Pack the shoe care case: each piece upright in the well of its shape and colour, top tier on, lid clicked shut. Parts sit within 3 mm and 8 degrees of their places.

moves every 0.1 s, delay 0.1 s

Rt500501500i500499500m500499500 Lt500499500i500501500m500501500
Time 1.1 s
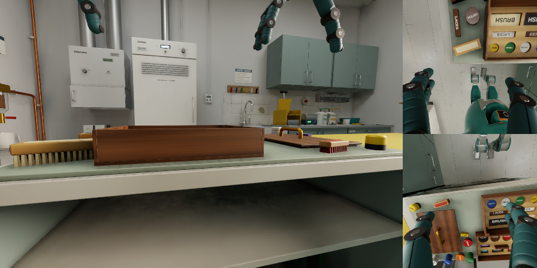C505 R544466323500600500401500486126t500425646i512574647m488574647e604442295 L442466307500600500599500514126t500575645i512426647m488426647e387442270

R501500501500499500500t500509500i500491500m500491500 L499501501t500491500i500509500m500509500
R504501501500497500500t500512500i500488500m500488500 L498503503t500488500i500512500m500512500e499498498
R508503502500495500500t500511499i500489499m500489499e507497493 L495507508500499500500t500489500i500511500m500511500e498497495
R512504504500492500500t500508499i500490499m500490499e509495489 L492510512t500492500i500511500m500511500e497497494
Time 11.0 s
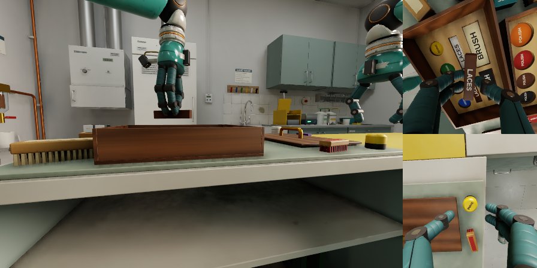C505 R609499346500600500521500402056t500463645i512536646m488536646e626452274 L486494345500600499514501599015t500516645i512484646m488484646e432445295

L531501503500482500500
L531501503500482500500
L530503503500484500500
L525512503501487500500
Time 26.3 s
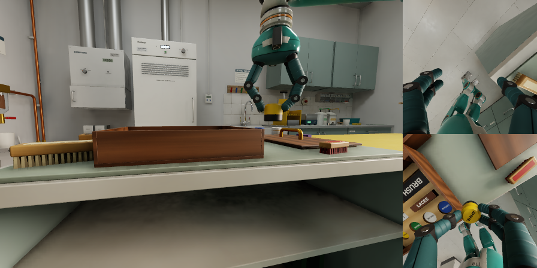C505 R534493333500600499596500474028t500478645i512522646m488523646e598449302 L391491285500600500562500578100t500559646i512442647m488442647e364449218

R468500497500483500500
R468500496500483500500
R468500496500483501500
R468500496500483501500
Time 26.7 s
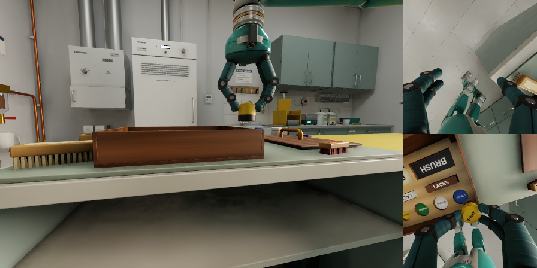C505 R519493331500600499600500500028t500478645i512522646m488523646e587449307 L391491285500600500562500578100t500559646i512442647m488442647e364449218

R467500495500483500500
R467501495500483500500
R467501496500482501500
R468500496500482501500
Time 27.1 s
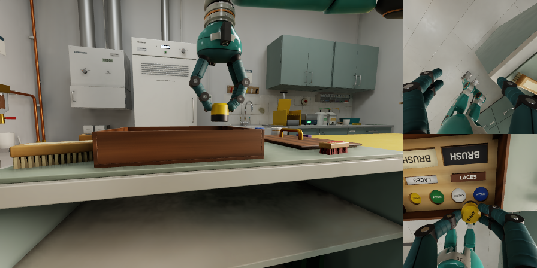C505 R505493329500600499597500526028t500478645i512522646m488523646e574450312 L391491285500600500562500578100t500559646i512442647m488442647e364449218

R468500496500483500500e470497504
R467500496501483500500
R467500496501483501500
R468500495500483501500
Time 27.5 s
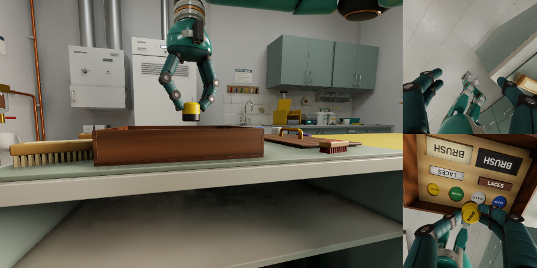C505 R490493327500600499586500551028t500478645i512522646m488523646e561449313 L391490285500600500562500578100t500559646i512442647m488442647e364449218

R468501494500483500500
R468500494500483500500
R469500495500483500500
R471502495500483501500
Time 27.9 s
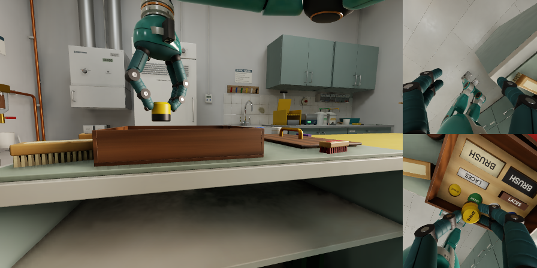C505 R476493325500600499570501572028t500478645i512522646m488523646e546450313 L391490285500600500562500578100t500559646i512442647m488442647e364449218

R475510496500486501500
R481519497501490501500
R490525499
R496525500500499500500
